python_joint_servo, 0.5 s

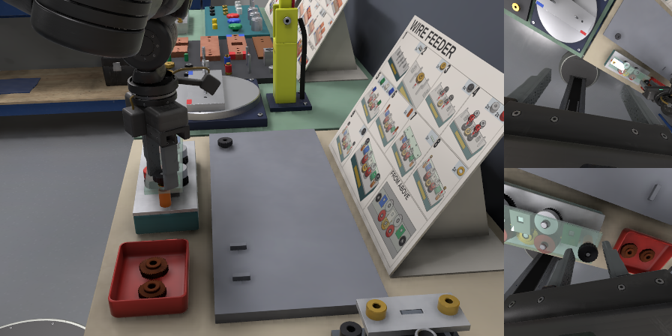R joints 66 62 -85 130 -85 -19 -36, 346 -365 101, 0 0 -100, 23 -97 0, 45. L joints 142 -4 -119 95 -51 49 -167, 457 -10 447, 0 0 -100, 0 -100 0, 110. Torso joints 858. Camera 196 -1110 504, 33 82 -47, 93 -38 -2
right.servo_j([1.156, 1.076, -1.488, 2.276, -1.480, -0.328, -0.625])
right.gripper.move(0.045)
left.servo_j([2.477, -0.067, -2.078, 1.664, -0.889, 0.849, -2.916])
left.gripper.move(0.110)
torso.move(0.858)

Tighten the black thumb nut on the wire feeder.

right.servo_j([1.155, 1.077, -1.488, 2.275, -1.479, -0.329, -0.633])
right.gripper.move(0.042)
